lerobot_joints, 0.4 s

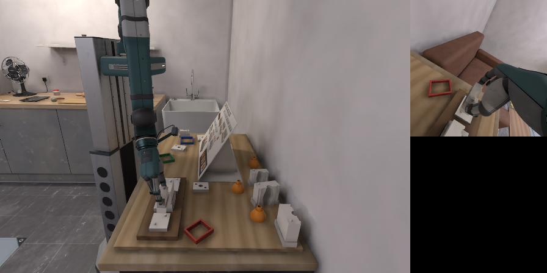R joints 58 72 97 -29 24, 385 -461 141, 25 7 -97, 23 -97 -1, 35, tips 15 12 124, 16 79 125, 7 45 63. Torso joints 980. Base. Camera 626 -952 528, -21 91 -36, 97 24 2
{"j1.pos": 57.6, "j2.pos": 72.3, "j3.pos": 97.3, "j4.pos": -28.8, "j5.pos": 23.9, "grip.pos": 36, "thumb_x.pos": 14.8, "thumb_y.pos": 12.4, "thumb_z.pos": 124.4, "index_x.pos": 15.7, "index_y.pos": 79.3, "index_z.pos": 125.3, "middle_x.pos": 6.7, "middle_y.pos": 45.3, "middle_z.pos": 63.3, "t1.pos": 980.4, "forward.pos": 0.0, "left.pos": 0.0, "turn_left.pos": 0.0}

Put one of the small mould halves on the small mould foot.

{"j1.pos": 57.8, "j2.pos": 78.5, "j3.pos": 91.9, "j4.pos": -29.5, "j5.pos": 24.1, "grip.pos": 20, "thumb_x.pos": 17.2, "thumb_y.pos": 35.2, "thumb_z.pos": 120.7, "index_x.pos": 17.4, "index_y.pos": 58.2, "index_z.pos": 121.3, "middle_x.pos": 6.7, "middle_y.pos": 45.3, "middle_z.pos": 62.3, "t1.pos": 980.5, "forward.pos": 0.0, "left.pos": 0.0, "turn_left.pos": 0.0}
